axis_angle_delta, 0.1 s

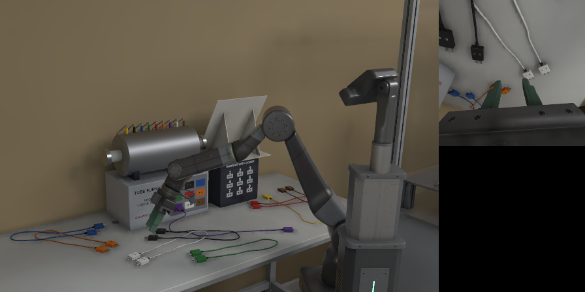R 150 657 88, -15 47 -87, -95 -31 -1, 39. Base. Camera -1393 466 781, 97 -3 -25, -2 -100 1

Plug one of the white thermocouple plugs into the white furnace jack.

position: -4.0 2.4 -0.8; rotation: 0.01 0.03 1.00 15.2
base: 0.0 0.0 0.0
